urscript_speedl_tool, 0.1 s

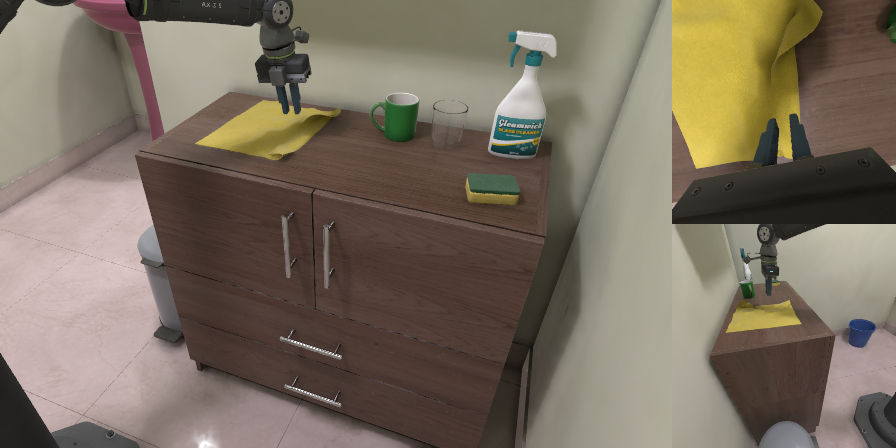R -103 447 1068, 13 99 10, 96 -10 -26, 18. Camera 1042, 0 59 81, 100 0 0

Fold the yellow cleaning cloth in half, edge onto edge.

speedl(in_tool([-0.195, -0.130, 0.032, 0.18, -0.26, 0.28]), a=5)
rq_move(214)
